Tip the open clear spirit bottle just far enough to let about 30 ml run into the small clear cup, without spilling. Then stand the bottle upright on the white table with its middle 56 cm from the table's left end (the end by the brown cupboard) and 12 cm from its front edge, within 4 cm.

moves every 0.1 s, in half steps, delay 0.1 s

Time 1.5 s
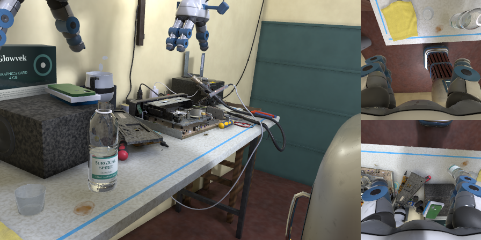C516 R506507456500600500447500415115t500428616i515570617m485570617e578431437 L447507366500600500553500585115t500572616i515429617m485429617e512430331

hold
R499504496502500502500
R498512489505500507500
R496522481508500512500t500501501i500499501m500499501
R492532470509500516500t500504502i500496501m500496501 L502498498
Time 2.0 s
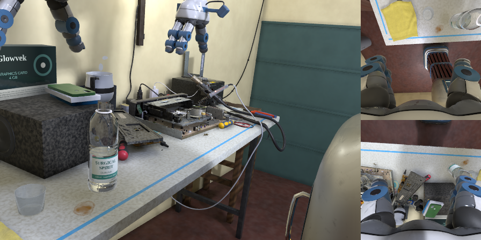C516 R506510454495600503447500415115t500428616i515571617m485571617e579430436 L447508366500600500553500585115t500572616i515429617m485429617e512430331

R489546459514500522500t500502500i500499500m500499500
R485556449517498526500t500505502i500495501m500495501
R482562445518498531500t500499499i500500499m500500499
R482564445519500533500t500501500i500499500m500499500
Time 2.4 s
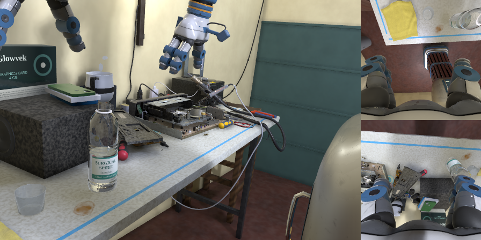C516 R503520446479597513447500415112t500432617i515567618m485567618e580427433 L447507366500600500553500585115t500572616i515429617m485429617e512430331

R486552452515498526500t500507502i500495501m500495501
R491532467509498516500t500501499i500499499m500499499
R494520480506500512500t500503501i500497501m500497501
R493518484506500510500t500511502i500491502m500491502
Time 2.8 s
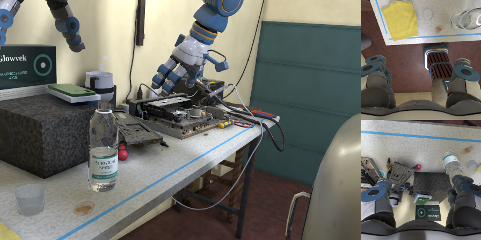C516 R500530437463591521448499415106t500435618i515564618m485564618e573424422 L447507366500600500553500585115t500572616i515429617m485429617e512430331

R493518484506500508500t500500499i500499500m500499500
R497524479503500507500t500506501i500495501m500495501e453504408
R500526480503500507500t500493497i500506498m500506498e441516360
R494524480508500510500t500499499i500501499m500501499e430548310
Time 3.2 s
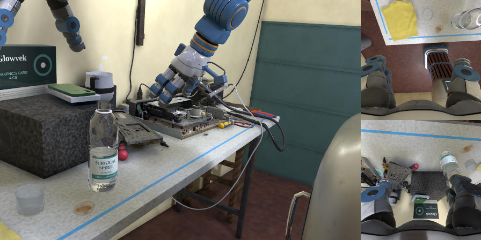C516 R499536433459588523448498415098t500440618i515560619m485560619e565424407 L447507366500600500553500585115t500572616i515429617m485429617e512430331

R485524474513500517500t500496498i500503498m500503498e435580303
R480526471515500524500t500501500i500499500m500499500e452598331
R486522480512500519500t500497499i500503499m500503499e474572398
Rt500498499i500501499m500501499e492526472
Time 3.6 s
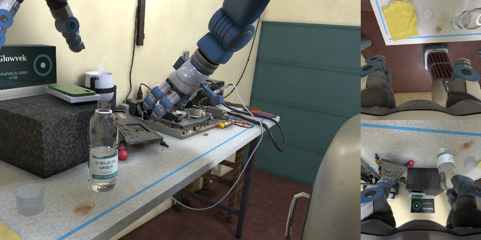C516 R496542427447579531449499414103t500437617i515562618m485562618e551442365 L447507366500600500553500585115t500572616i515429617m485429617e512430331

R500502500i500502499m500502499e500494510
R495518487505500507500t500501500i499500500m500499500e492528474
R485540468512498521500t500506501i500496501m500496501e484594408
R485538468514498522500t500502500i500498500m500498500e488590417
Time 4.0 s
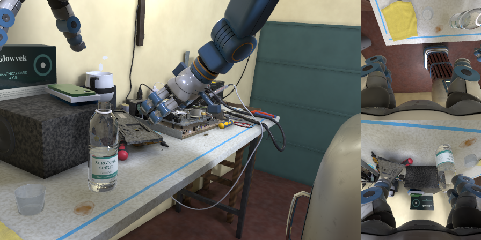C516 R494547423441573534449498414104t500436616i515563618m485563618e549451356 L447507367500600500553500585115t500572616i515429617m485429617e512430331

R493516486t500505501i500495501m500495501e496524483
R500504498502500502500t500498499i500501499m500501499e498476528
Re497466542
Rt500498499i500502499m500502499e498466545
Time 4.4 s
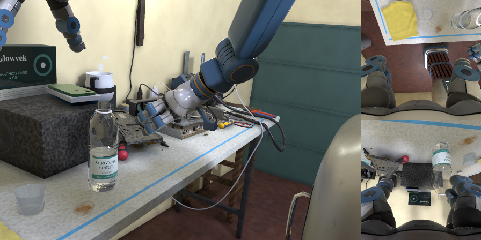C516 R493549422437569536449499414099t500438617i515561618m485560618e549453356 L447507367500600500553500585115t500572616i515429617m485429617e512430331

R495512487505500507500i500500499m500500499e495506505
R485534474512500521500i500499500m500499500e490574442
R485534476514498522500e491580441
R493516486e495530485
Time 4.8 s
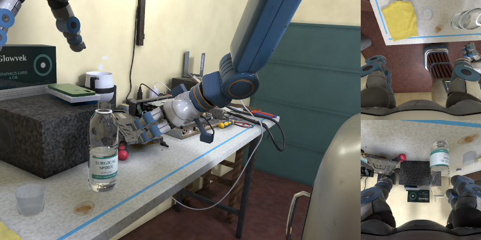C516 R491554418431561540449499414101t500437616i515561617m485561617e547456355 L447507366500600500553500585115t500572616i515429617m485429617e512430331

Rt500501500i500499500m500499500e496490518
R495512495504500509500t500502500i500498500m500498500e494516499
R486530480512500521500t500505501i500496501m500496501e497574458
R479538475518500529500t500502500i500498500m500498500
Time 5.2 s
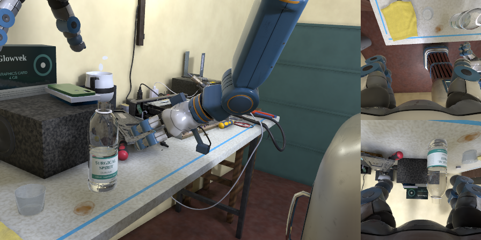C516 R490556417427554542450499414099t500438616i515560617m485560617e546461354 L447507367500600500553500585115t500572616i515429617m485429617e512430331

R479536477520498531500t500505501i500495501m500495501
R481532485518498531500t500501500i500498500m500499500e509604467
R483528494518498531500t500504500i500497500m500497500e504588491
R486518499515498526500t500508501i500494501m500494501e496564509
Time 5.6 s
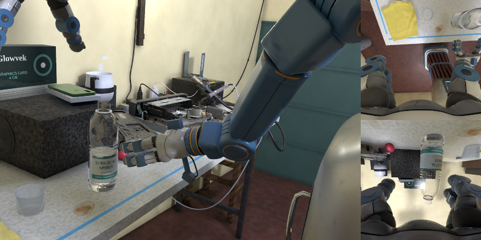C516 R485564413417530547451500413092t500442617i515556618m485557618e547484343 L447507366500600500553500585115t500572616i515429617m485429617e512430331

R494510501511500517500t500501500i500499500m500499500e493532515
R498504502506500510500t500506500i500494500m500495500
Rt500497499i500502499m500502499
hold
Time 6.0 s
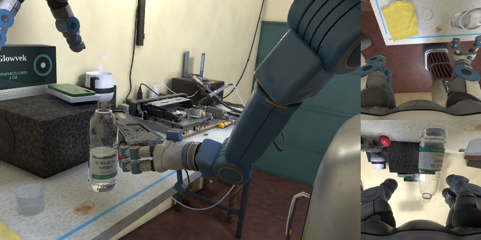C516 R484567413414517548451500413083t500447617i515552618m485553618e547494345 L447507366500600500553500585115t500572616i515429617m485429617e512430331

hold
R498498500t500499500i500501500m500501500
R487498503500496502500e487494522
R474500506501490504500e476498544
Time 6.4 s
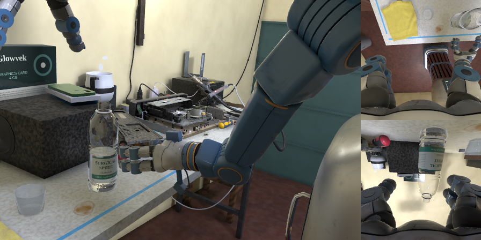C516 R482566413413517547452500412088t500444616i515555617m485555617e545493347 L447507366500600500553500585115t500572616i515429617m485429617e512430331

R463500508504480509500e473510555
R461500510505472513500e470516571
R460500512505468515500e469524583
R456500513505468515500t500502500i500498500m500498500e475526585
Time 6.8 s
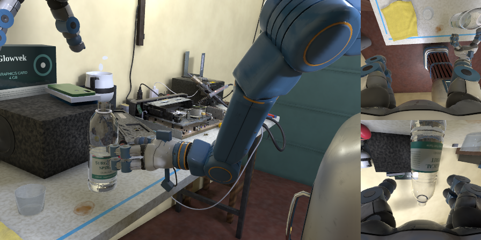C516 R474567415405507531469499405088t500444616i515555618m485555618e539496362 L447508366500600500553500585115t500572616i515429617m485429617e512430330

R446500512503474513500t500501500e482518580
R437498515502484509500t500506500i500495500m500495500e487516569
R446498512502492502500t500503500e493514541
R461498508t500504500i500495500m500495500e498508520
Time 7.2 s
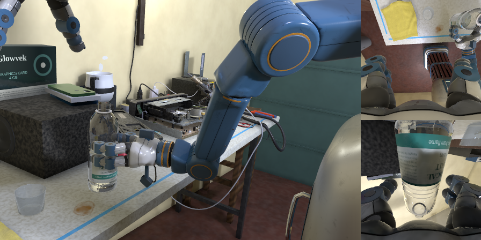C516 R463567418402500519481499402082t500447616i515552617m485552617e536499374 L447508366500600500553500585115t500572616i515429617m485429617e512430331

R479498501t500504500i500495500m500495500
R496500499500500500500t500505500
Rt500501500i500498500m500498500
Rt500502500i500498500m500498500
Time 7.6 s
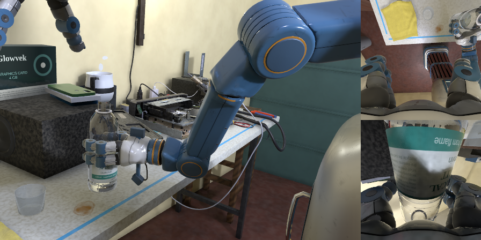C516 R459567419402500518482500402073t500452616i515547617m485547617e536500376 L447507366500600500553500585115t500572616i515429617m485429617e512430331

Rt500507499i500493499m500493499
Rt500504500i500495500m500495500
Rt500505500i500495500m500495500
Rt500505500i500495500m500495500
Rt500505500i500495500m500495500
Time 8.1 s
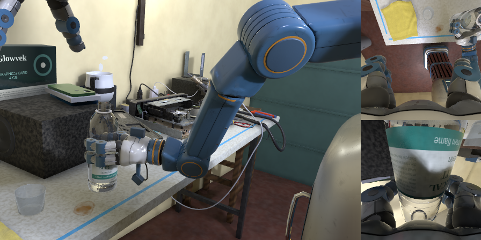C516 R459567418402500518482500402064t500456616i515542617m485542617e536500376 L447507366500600500553500585115t500572616i515429617m485429617e512430331

Rt500500499i500495500m500500501
Rt500505499i500497500m500497500
Rt500511498i500493499m500492499
Rt500517496i500488497m500487497
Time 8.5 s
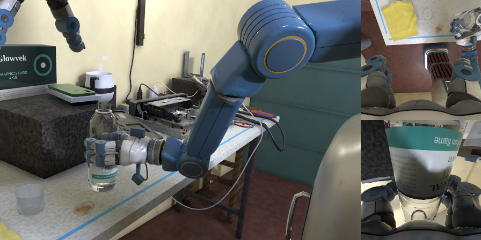C516 R459567418402500518482500402060t500458616i515539617m485541618e536500376 L447507366500600500553500585115t500572616i515429617m485429617e512430331

hold
Rt500516496i500486497m500486497
Rt500515496i500486497m500486497
Rm500486497
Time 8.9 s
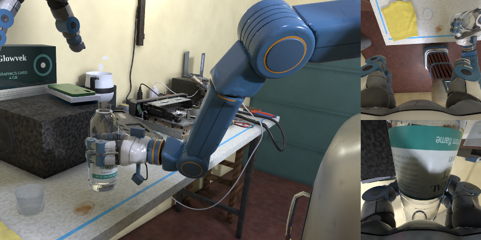C516 R459566419402500518482500402053t500463615i515538617m485538617e536500376 L447507366500600500553500585115t500572616i515429617m485429617e512430331

hold
R500498500
R500492500503500497500
R500484498506500493500
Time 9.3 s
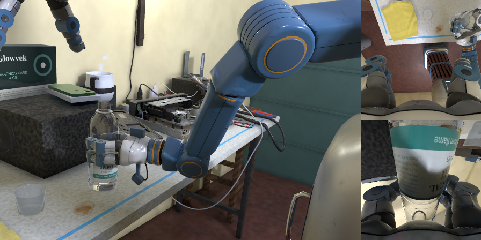C516 R459566419402500518482500402050t500464615i515536617m485536617e536500376 L447507366500600500553500585115t500572616i515429617m485429617e512430331

R498480498510500490500
R497482497516500485500
R497486495519500480500
R497488493522500476500
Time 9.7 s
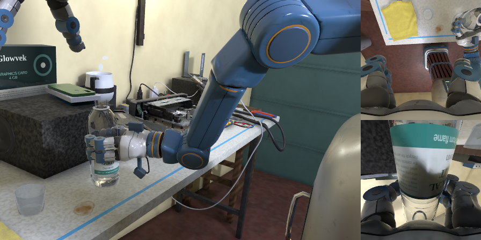C516 R458564418402507518482509402049t500464615i515536617m485536617e536495373 L447507366500600500553500585115t500572616i515429617m485429617e512430331

R495492493524500475500
R495496493525500473500
R492500490523500472500
R490502490522500474500
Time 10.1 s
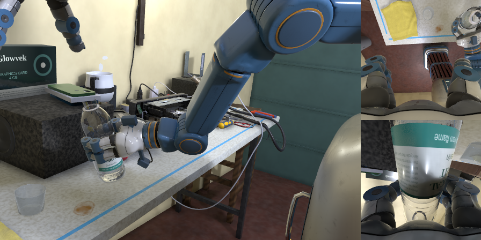C516 R457562417405522521486529405049t500464615i515536617m485536617e537489367 L447507366500600500553500585115t500572616i515429617m485429617e512430331

R485506482524500475500
R481510477525500473500
R477512474523500472500
R479512475523500472500
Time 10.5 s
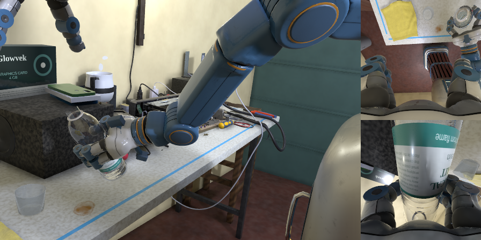C516 R454564413411537526494547412049t500464615i515536617m485536617e539488361 L447507366500600500553500585115t500572616i515429617m485429617e512430331

R482514480525502473500
R487518483524500475500
R494520490524500475500
R499520496525500473500
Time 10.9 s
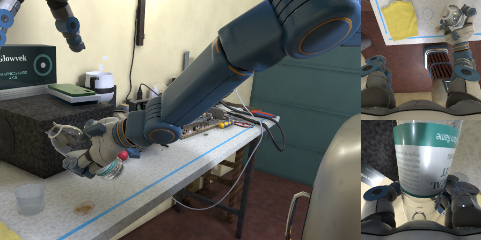C516 R450568409419548533505562422049t500464615i515536617m484536617e541491356 L447507366500600500553500585115t500572616i515429617m485429617e512430331

R504522499525500473500
R506522501522500474500
R507518504519500478500
R505510503517500481500
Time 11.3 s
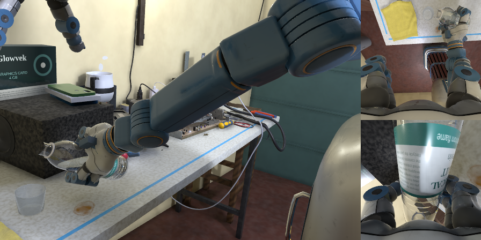C516 R450574409431557544520574435049t500464615i514536617m484536617e542498354 L447507366500600500553500585115t500572616i515429617m485429617e512430331

R503504503513500487500
R502500500508500490500
hold
R500498500502500498500t500515495i501486496m501487496
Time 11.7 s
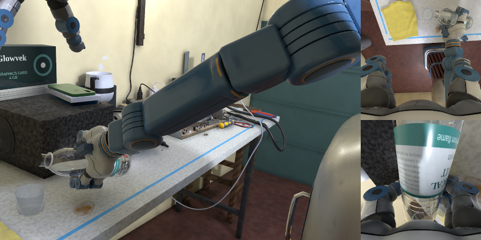C516 R450575409436560549527576441049t500464615i514536617m484536617e543499354 L447507366500600500553500585115t500572616i515429617m485429617e512430331

R502498500
hold
hold
hold
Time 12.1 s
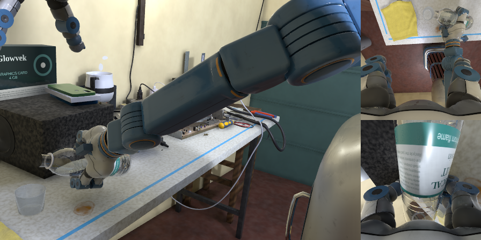C516 R450575409437560549527577442049t500465615i514536617m484536617e543500354 L447507366500600500553500585115t500572616i515429617m485429617e512430331

hold
hold
hold
hold
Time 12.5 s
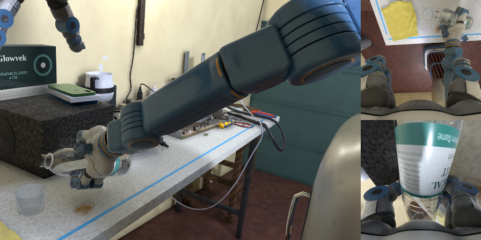C516 R450575409436560549527577442049t500465615i514536617m484536617e543500354 L447507366500600500553500585115t500572616i515429617m485429617e512430331

hold
hold
hold
hold
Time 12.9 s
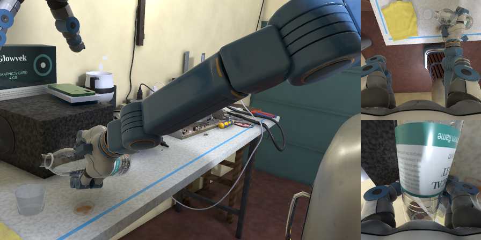C516 R450575409436560549527577442049t500465615i514536617m484536617e543500354 L447507366500600500553500585115t500572616i515429617m485429617e512430331

hold
hold
hold
hold
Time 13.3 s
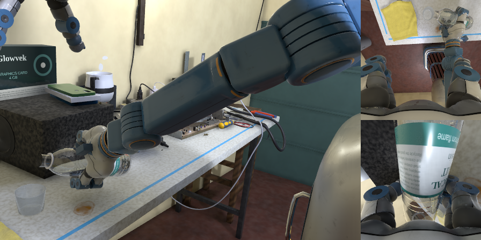C516 R450575409436560549527577442049t500465615i514536617m484536617e543500354 L447507366500600500553500585115t500572616i515429617m485429617e512430331

hold
hold
hold
R498498502503500497500
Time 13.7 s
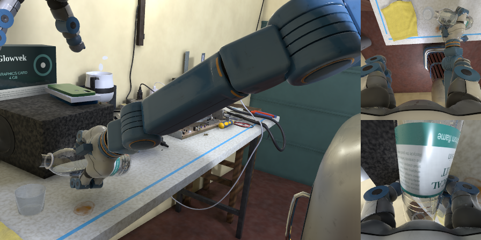C516 R450575409436560549527577442049t500465615i514536617m484536617e543500354 L447507366500600500553500585115t500572616i515429617m485429617e512430331

R493500503506500493500
R495500503508500490500
R500500500511500486500
R502500498511500486500
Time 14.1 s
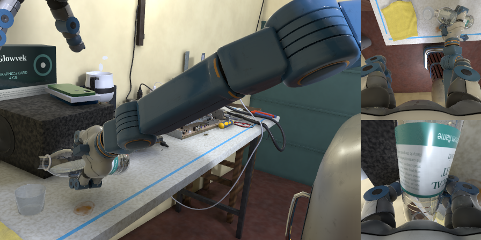C516 R449576410440561552532578446049t500465615i514536617m484536617e542501356 L447507366500600500553500585115t500572616i515429617m485429617e512430331

R502500498510500490500
R502500500508500492500
R500500500506500493500
hold
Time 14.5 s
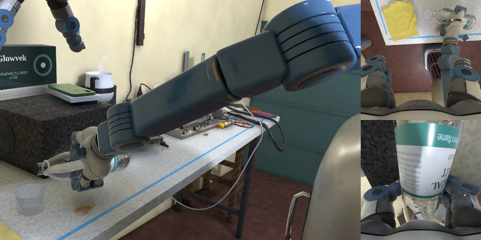C516 R449576410444561556537579451049t500465615i514536617m484536617e542502357 L447507366500600500553500585115t500572616i515429617m485429617e512430331

hold
hold
hold
hold
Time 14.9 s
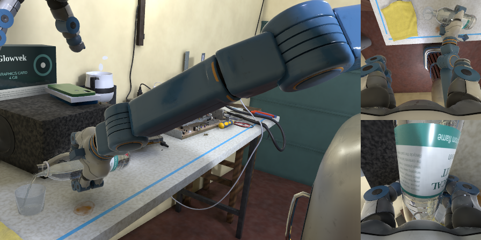C516 R449576410445562556538579451049t500465615i514536617m484536617e542503357 L447507366500600500553500585115t500572616i515429617m485429617e512430331

hold
hold
hold
R502498500502500498500
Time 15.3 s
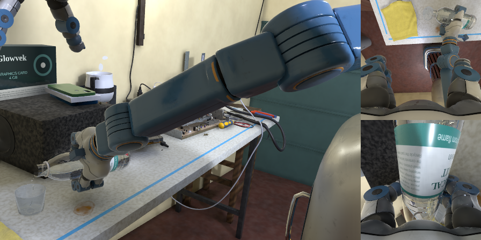C516 R449576410445562556538579451049t500465615i514536617m484536617e542503357 L447507366500600500553500585115t500572616i515429617m485429617e512430331

R502500500505500497500
R500500498503500497500
hold
hold
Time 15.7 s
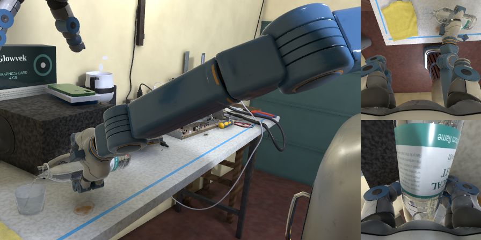C516 R449577410446562558540579453049t500465615i514536617m484536617e542503358 L447507366500600500553500585115t500572616i515429617m485429617e512430331

hold
hold
hold
R502496498
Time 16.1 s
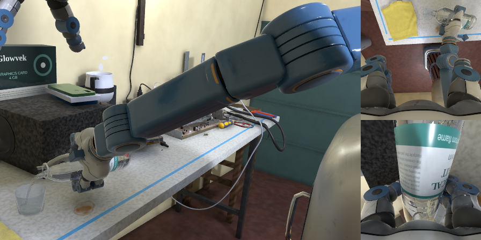C516 R449577410446562557540579453049t500465615i514536617m484536617e542503358 L447507366500600500553500585115t500572616i515429617m485429617e512430331

hold
hold
hold
hold
